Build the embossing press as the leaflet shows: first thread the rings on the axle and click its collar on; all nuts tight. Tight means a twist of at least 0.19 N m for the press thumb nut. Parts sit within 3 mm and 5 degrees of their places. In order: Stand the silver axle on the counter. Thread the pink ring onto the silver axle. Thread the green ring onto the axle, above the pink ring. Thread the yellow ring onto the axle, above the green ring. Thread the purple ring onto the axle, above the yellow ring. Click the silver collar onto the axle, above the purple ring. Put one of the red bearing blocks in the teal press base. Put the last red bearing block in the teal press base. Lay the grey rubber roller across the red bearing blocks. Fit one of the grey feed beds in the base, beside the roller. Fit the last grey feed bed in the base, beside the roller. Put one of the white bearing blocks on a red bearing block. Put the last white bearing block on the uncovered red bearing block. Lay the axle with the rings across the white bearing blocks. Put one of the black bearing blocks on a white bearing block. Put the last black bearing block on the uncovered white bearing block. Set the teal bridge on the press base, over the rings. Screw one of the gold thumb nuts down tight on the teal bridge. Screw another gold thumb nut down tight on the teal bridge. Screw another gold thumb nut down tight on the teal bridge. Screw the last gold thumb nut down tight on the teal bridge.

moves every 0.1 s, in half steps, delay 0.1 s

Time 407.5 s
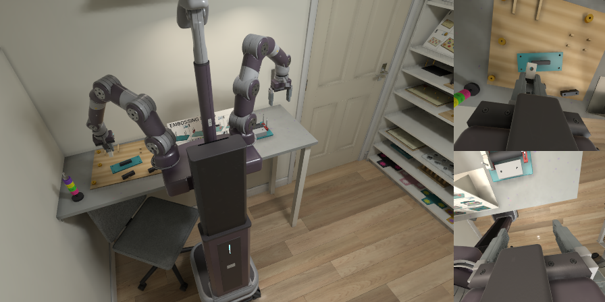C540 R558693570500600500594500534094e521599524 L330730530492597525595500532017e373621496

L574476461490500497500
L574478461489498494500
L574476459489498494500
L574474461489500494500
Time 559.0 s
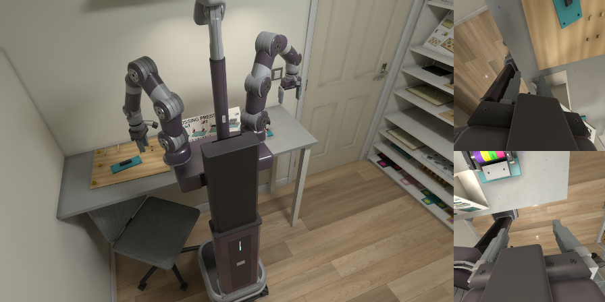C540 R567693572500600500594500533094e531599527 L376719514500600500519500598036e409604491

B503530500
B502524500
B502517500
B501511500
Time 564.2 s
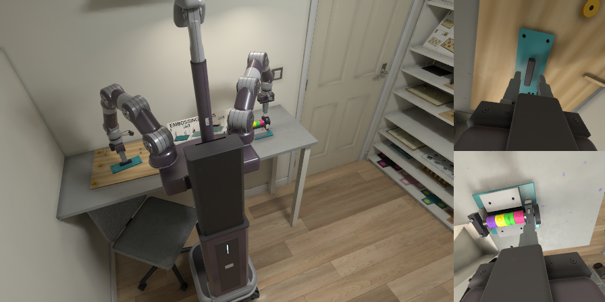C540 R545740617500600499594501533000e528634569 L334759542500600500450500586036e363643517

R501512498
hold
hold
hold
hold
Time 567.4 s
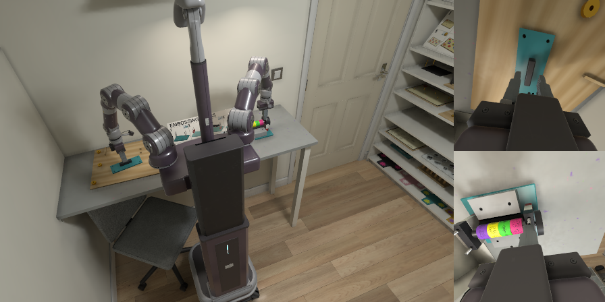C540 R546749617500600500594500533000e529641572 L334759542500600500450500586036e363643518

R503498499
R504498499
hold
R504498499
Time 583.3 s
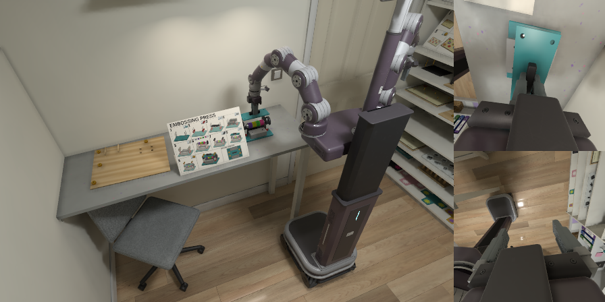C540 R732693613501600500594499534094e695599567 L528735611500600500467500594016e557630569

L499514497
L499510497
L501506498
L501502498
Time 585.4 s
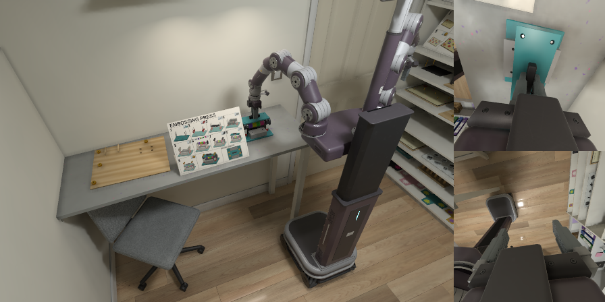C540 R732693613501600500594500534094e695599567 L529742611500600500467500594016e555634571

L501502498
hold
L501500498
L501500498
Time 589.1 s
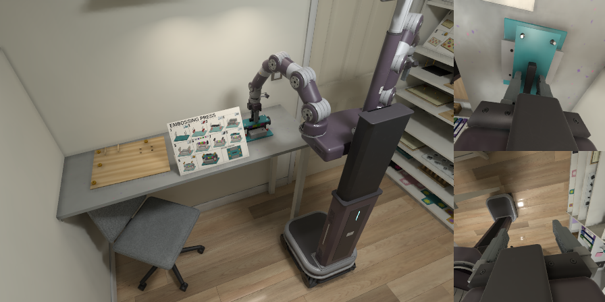C540 R732693613501600500594500534094e695599567 L529745611500600500467500594035e555636572

L501472498
L501468496
L501466496
L501470496
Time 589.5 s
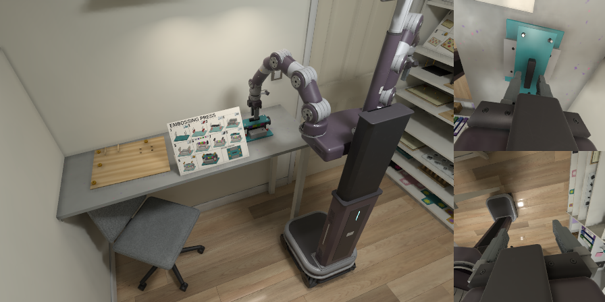C540 R732693613501600500594500534094e695599567 L529739611500600500467500594035e556632570

L499480497
hold
hold
hold
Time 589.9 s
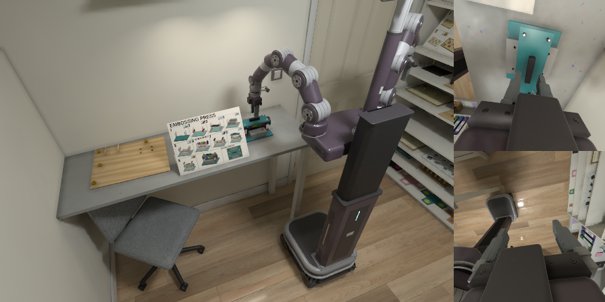C540 R732693613500600500594500534094e695599567 L529736611500600500467500594035e557631569

L516500503500500500495
L533500509500500500486
L550498514
L561498518500500500492
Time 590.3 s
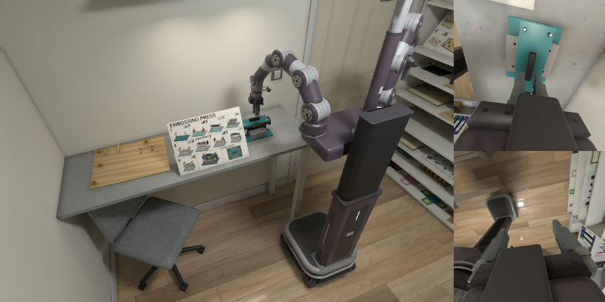C540 R732693613501600500594499534094e695599567 L533736612500600500467500594021e560630571

L563500519
L563500519501500498494
L565500521
L561502520503500499495
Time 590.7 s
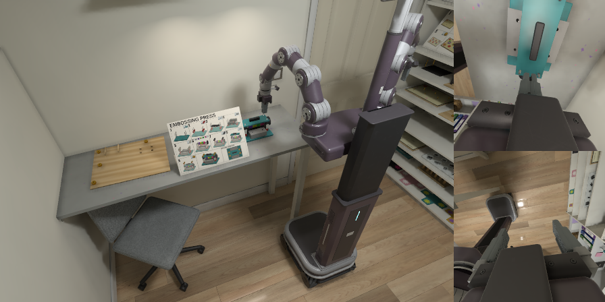C540 R732693613501600500594499534094e695599567 L548736617500600500467500594003e568629573

L548520516
L532536511
L516536503
L502526501
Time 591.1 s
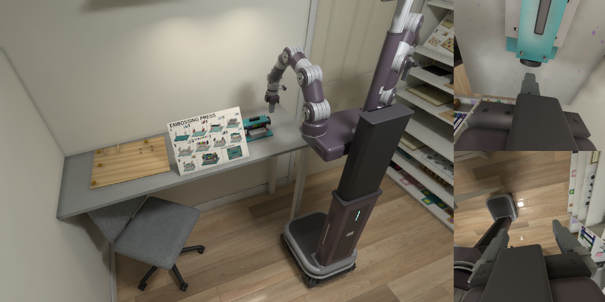C540 R732693613500600500594500534094e695599567 L557742621500600500467500594000e571633577

L499512497
L499502496
L499498496500500500500
hold
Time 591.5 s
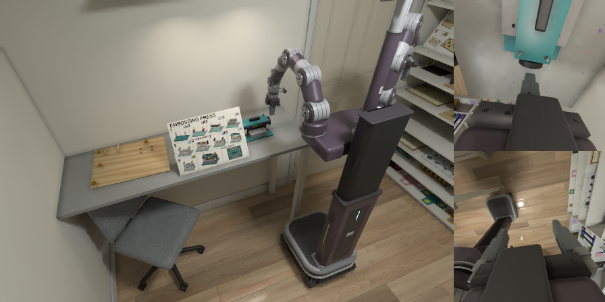C540 R732693613500600500594500534094e695599567 L557745621500600500467500594000e571634578

hold
hold
L498504499
L498508499
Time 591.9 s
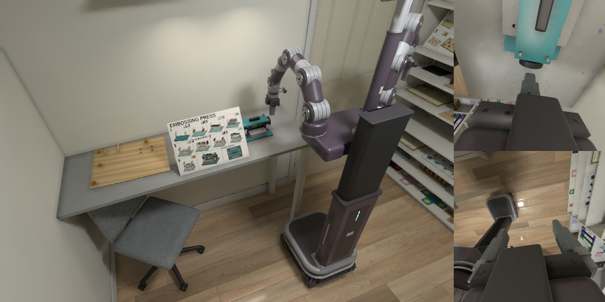C540 R732693613500600500594500534094e695599567 L557745621500600500467500594000e571634578

L501510498
L501510498
L499508497
L499508497
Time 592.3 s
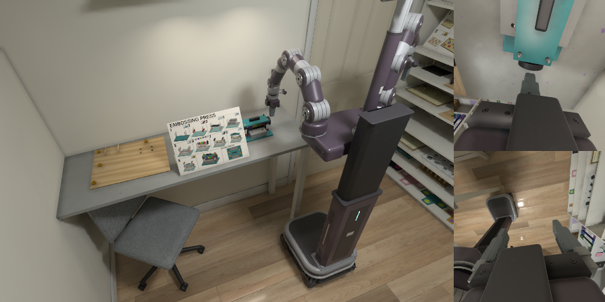C540 R732693613500600500594500534094e695599567 L557747621500600500467500594000e571636579

L499510497
L499510497
L499510497
L499510497
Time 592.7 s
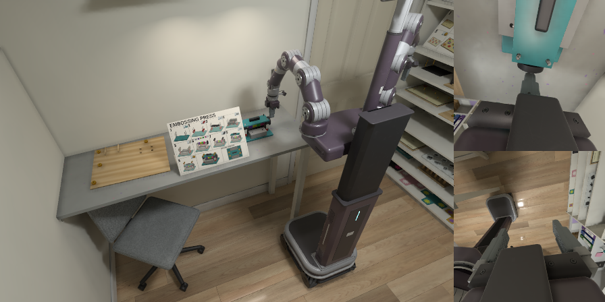C540 R732693613500600500594500534094e695599567 L557750621500600500467500594000e570638580

L501510498
L500510500
L498510499
L499508497
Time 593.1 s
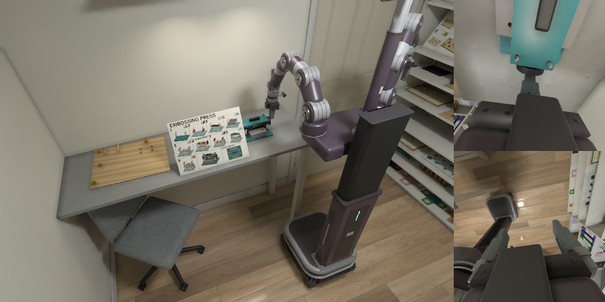C540 R732693613500600500594500534094e695599567 L557753621500600500467500594000e570640581

L499506497
hold
hold
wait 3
L497498497
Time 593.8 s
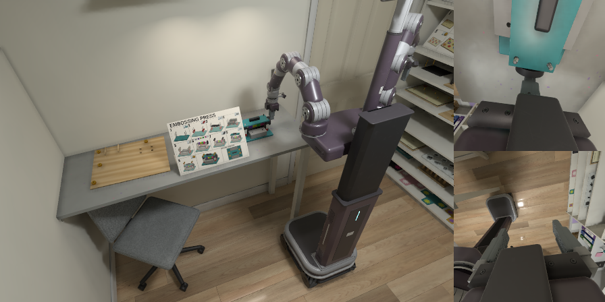C540 R732693613500600500594500534094e695599567 L557754621500600500467500594000e570641581

hold
L497498497
L497500497
L497500497
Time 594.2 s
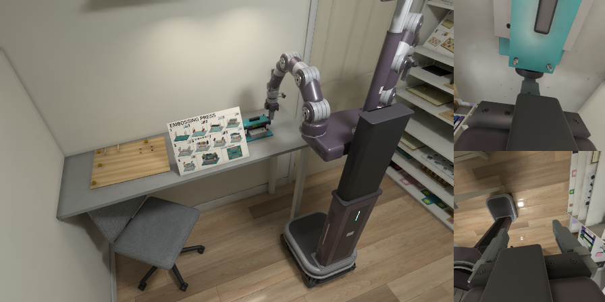C540 R732693613500600500594500534094e695599567 L556754621500600500467500594000e570641581

L497498495
hold
L499498497
hold
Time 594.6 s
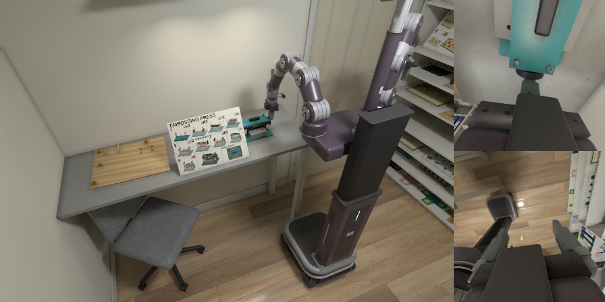C540 R732693613500600500594500534094e695599567 L556754621500600500467500594000e569641581

hold
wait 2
L497498497
hold
L497498497
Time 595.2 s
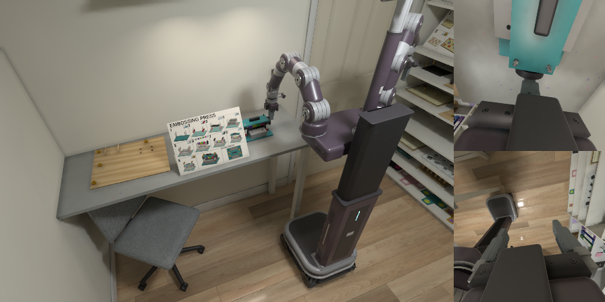C540 R732693613500600500594500534094e695599567 L556753621500600500467500594000e569641581

hold
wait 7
L503498499
L504496499
L504484499
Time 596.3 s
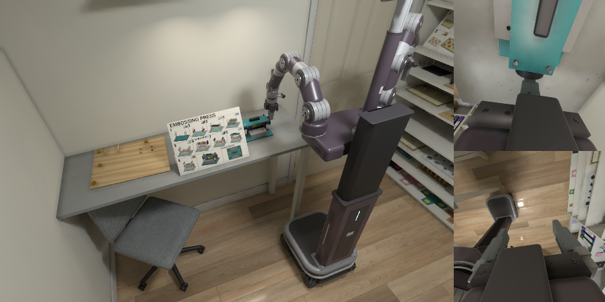C540 R732693613500600500594500534094e695599567 L556753621500600500467500594000e570640581

L503472499
L501460498
L499452496
L499438491
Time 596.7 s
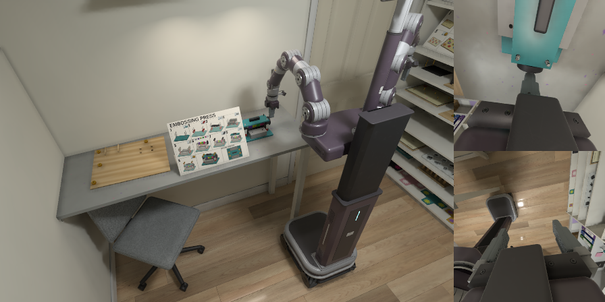C540 R732693613500600500594500534094e695599567 L557747621500600500467500594000e571635578

L495428484500500500514
L491436457500500500509
L488452435498500499514
L485462424498500499500
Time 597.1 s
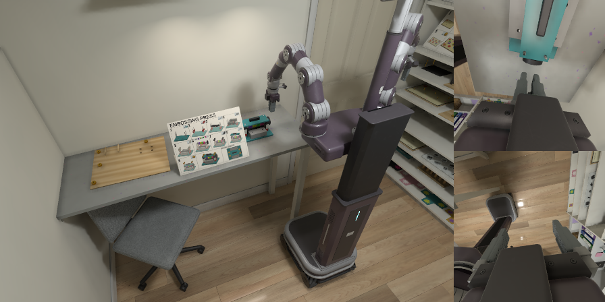C540 R732693613500600500594500534094e695599567 L555733615500600501467499594008e572623569

L484468419500500500507
L483470417
L481472416498500499506
L479478415
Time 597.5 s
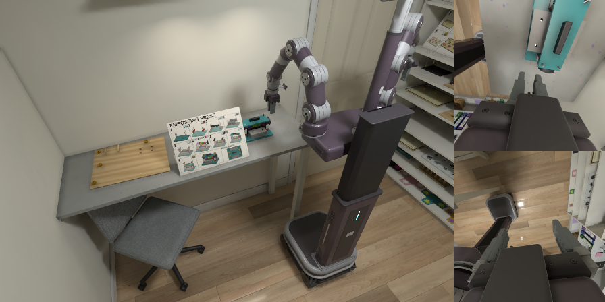C540 R732693613500600500594500534094e695599567 L552726598500600502467498594027e571614556

L477484415497500501505
L477486415
L479488415498500499506
L479488415
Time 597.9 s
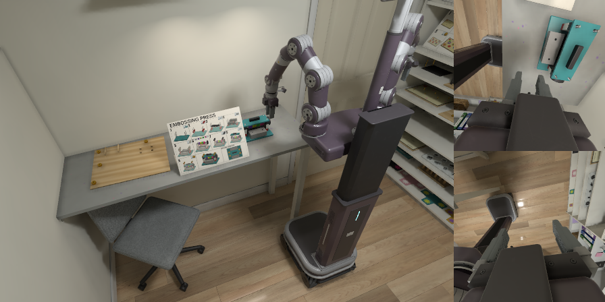C540 R732693613500600500594500534094e695599567 L547722580500600501467499594038e571609544

L477488415497500501506
L477488417
L477488421
L483490437
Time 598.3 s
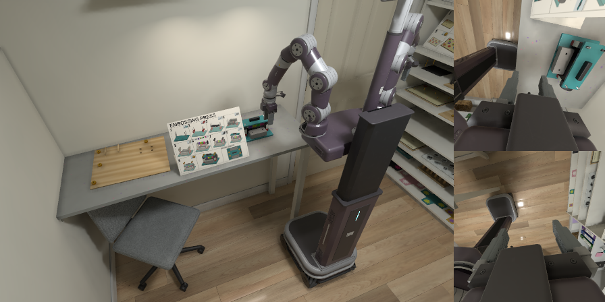C540 R732693613500600500594500534094e695599567 L543720562500600502467499594044e573605533

L488494460
L494498481
L498500493498500499505
hold
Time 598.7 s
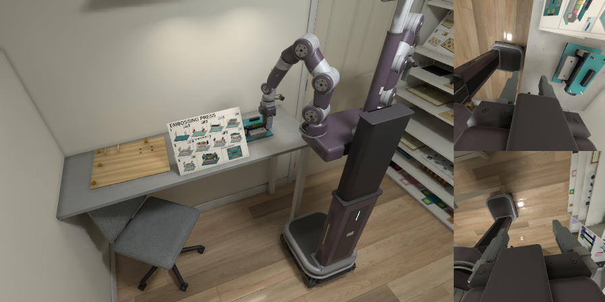C540 R732693613500600500594500534094e695599567 L541719555500600501467499594044e573605531

hold
L499500497500500500497
hold
hold
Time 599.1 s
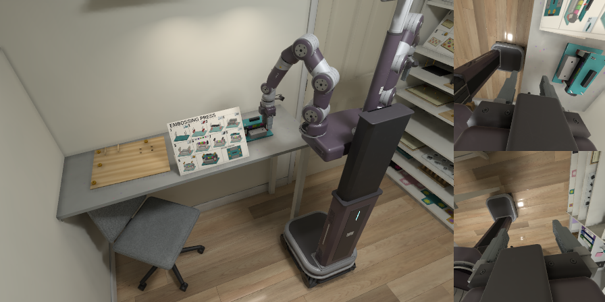C540 R732693613500600500594500534094e695599567 L540719555500600501467499594046e573605531

hold
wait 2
L499500502
hold
hold
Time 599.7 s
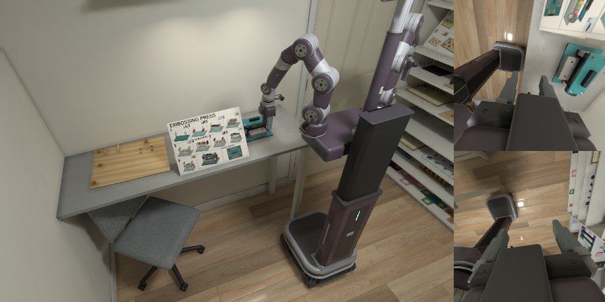C540 R732693613500600500594500534094e695599567 L540719555500600501467499594046e573605531

hold
B500501500
B501506500
B501512500
B502518500
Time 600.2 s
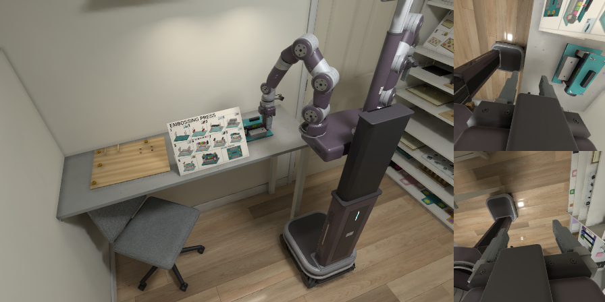C540 R731693612500600500594500534094e692599567 L539719555500600501467499594046e570605530

B503524500
B503531500
B503537500
B504542500
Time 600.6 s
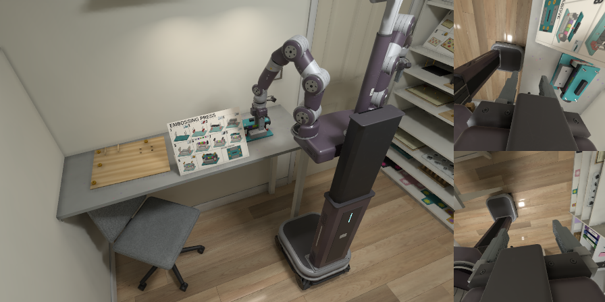C540 R717693609500600500594500534094e679599563 L525719551500600501467499594046e557605527

B505547501
B505551501
B506555500
B506559500
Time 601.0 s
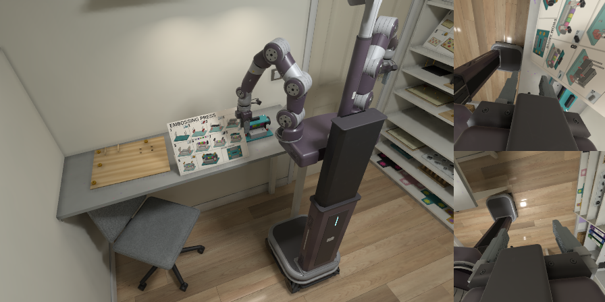C540 R695693604500600500594500534094e658599558 L504719546500600501467499594046e536605522

B506563500
B507566500
B507568501
B507570501
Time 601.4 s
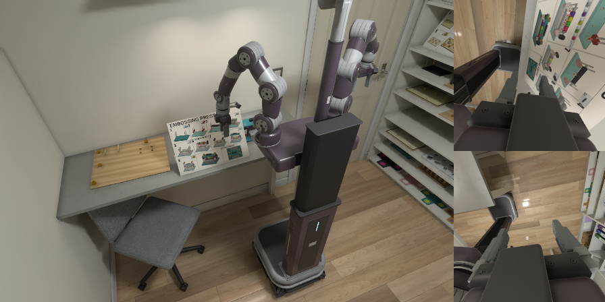C540 R667693597500600500594500534094e629599551 L475719539500600501467499594046e507605515

B507571500
B507572500
B507572500
B507571501
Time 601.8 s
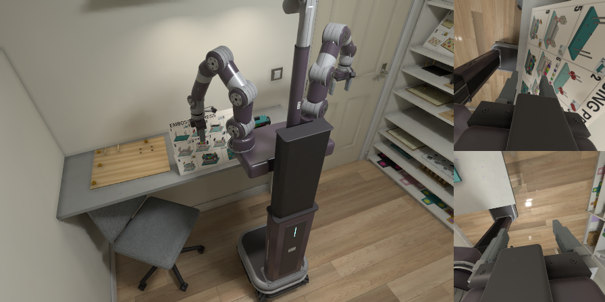C540 R636693589500600500594500534094e598599544 L444719531500600501467499594046e476605507

B507570501
B507568500
B507566500
B507564500
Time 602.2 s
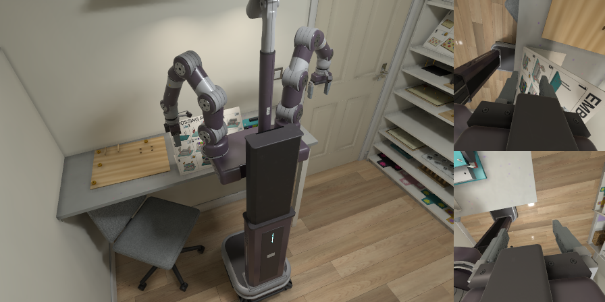C540 R606693582501600500594499534094e569599536 L414719523500600501467499594046e447605500

B506561500
B506557500
B505553501
L503498499 B505548501
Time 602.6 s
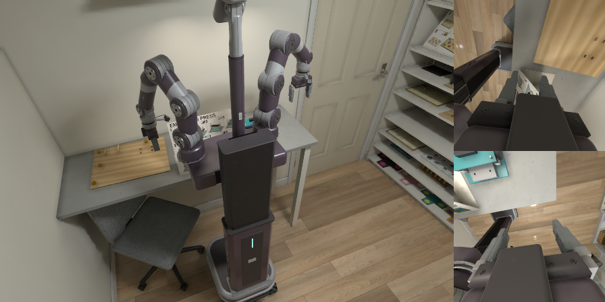C540 R580693576501600500594499534094e544599530 L389719517500600501466499594046e422605493

B504543500
B504538500
B503533500
B503527500
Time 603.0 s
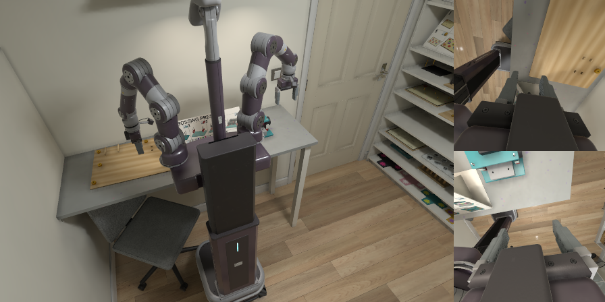C540 R564693571501600500594499534094e527599526 L372719512500600501466499594046e405605489

B502521500
B502514500
B501508500
hold
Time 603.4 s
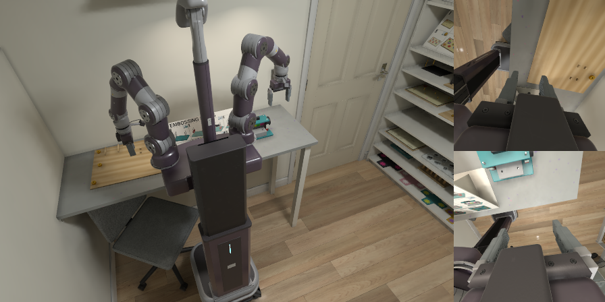C540 R557693570501600500594499534094e520599524 L365719511500600501466499594046e398605487

hold
hold
hold
hold
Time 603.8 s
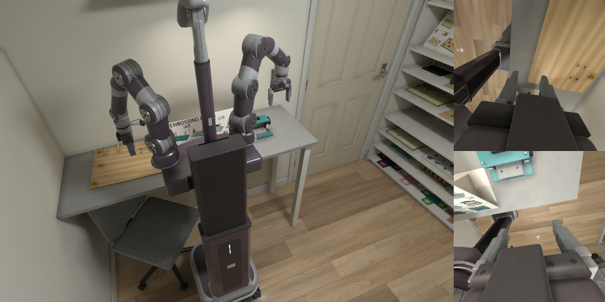C540 R558693570500600500594500534094e520599524 L366719511500600501466499594046e398605487

L480506497
L461512497
L444518498
L430522496
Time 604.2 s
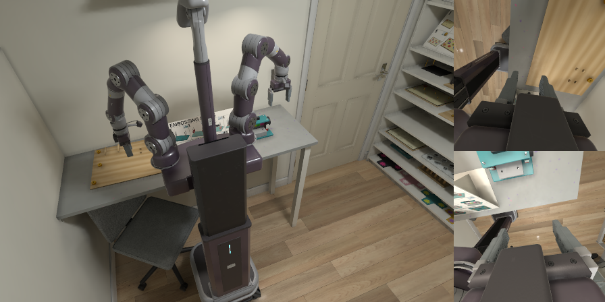C540 R557693570500600500594500534094e520599524 L359721511501600501466499594046e392607489

L423524496
L421522497
L421522497
L423522496
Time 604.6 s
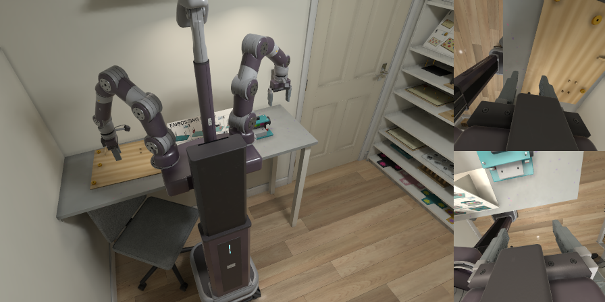C540 R557693570500600500594500534094e520599524 L342727510501600501466500594046e379614492

L424522494
L423522496
L423522496499502502500
L423524496
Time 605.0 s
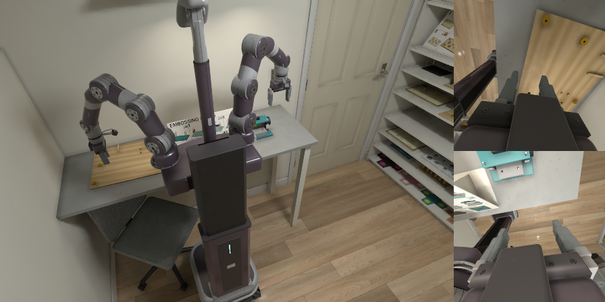C540 R557693570500600500594500534094e520599524 L325732509501600501467500594046e367622493

L423526496
L427530492
L434538490
L438548490
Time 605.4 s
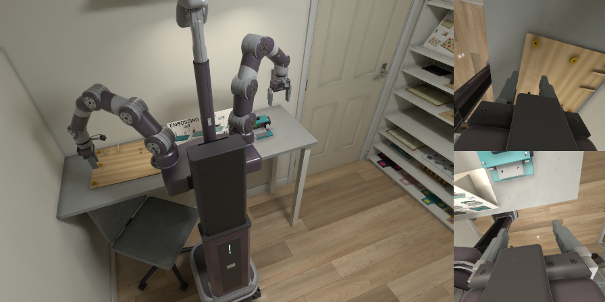C540 R557693570500600500594500534094e520599524 L309739508501600500467500594046e356634493

L446556490
L455562489
L471570492
L487570496
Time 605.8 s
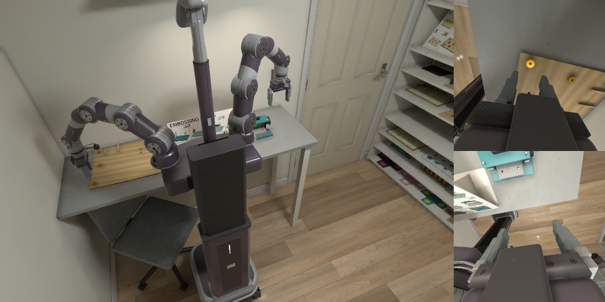C540 R557693570500600500594500534094e520599524 L299753506501600500467500595046e347649493

L498554499
L502534501
L503514499
hold
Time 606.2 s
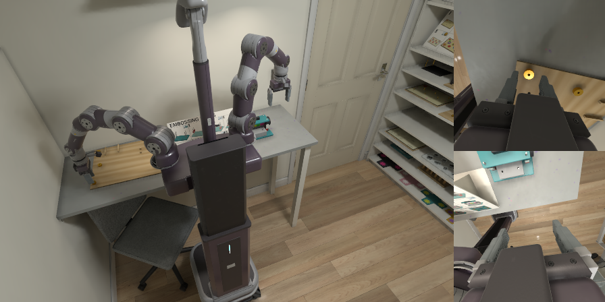C540 R557693570501600500594499534094e520599524 L299762506501600500467500595046e345655493

hold
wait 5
L503496499
hold
L503498499
